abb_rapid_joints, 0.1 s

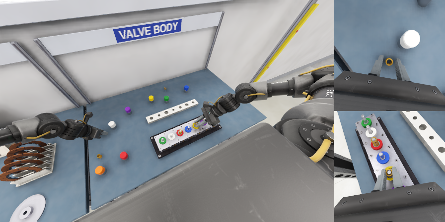R joints 83 82 -120 124 -30 5 -133, 347 -340 75, 15 59 -79, 97 -25 0, 17. L joints 85 35 -120 97 -34 -13 -78, 567 195 19, 28 -29 -91, -71 -71 0, 33. Torso joints 826. Base. Camera 117 -32 654, 54 -26 -80, -43 -90 0
T_ROB_R: MoveAbsJ [82.9,82.2,-119.6,123.8,-30.3,5.3,-132.9], vmax, fine, tool0;
T_ROB_R: g_MoveTo 16.7;
T_ROB_L: MoveAbsJ [85.0,34.5,-120.1,96.8,-34.1,-13.4,-78.4], vmax, fine, tool0;
T_ROB_L: g_MoveTo 33.4;
Set_torso [826.2];
Set_base [0.0,0.0,0.0];

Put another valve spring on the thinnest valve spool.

T_ROB_R: MoveAbsJ [82.7,82.1,-119.7,123.8,-30.0,5.1,-133.1], vmax, fine, tool0;
T_ROB_R: g_MoveTo 0.4;
T_ROB_L: MoveAbsJ [85.0,34.5,-120.1,96.8,-34.0,-13.5,-78.4], vmax, fine, tool0;
